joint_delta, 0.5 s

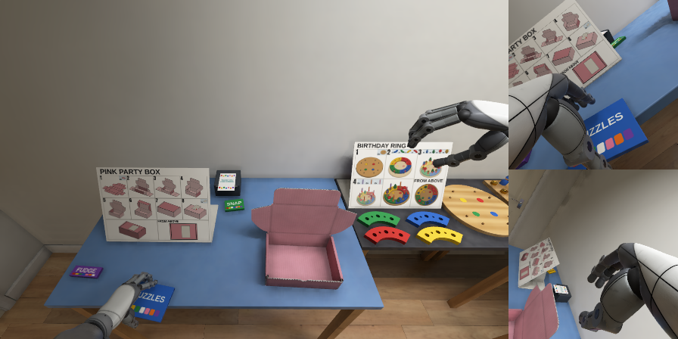R joints 94 116 -108 119 -9 37 93, 487 -353 1327, 27 39 -88, 50 72 47, 48, tips 13 19 134, 25 83 135, 7 83 135, -11 84 131. L joints -33 25 -11 123 12 -34 8, 366 337 842, 24 -6 -97, -96 12 -25, 99, tips 9 6 134, 24 -106 137, 6 -111 135, -12 -111 131. Torso joints 881. Base. Head 0 41. Camera 137 -2 1588, 75 0 -66, 0 -100 0

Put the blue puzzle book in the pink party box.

R500499500500500500500501t500500500i500500500m500500500r500500500 L446510495456523712445464t504479500i501515499m501521500r500520500 B500500500
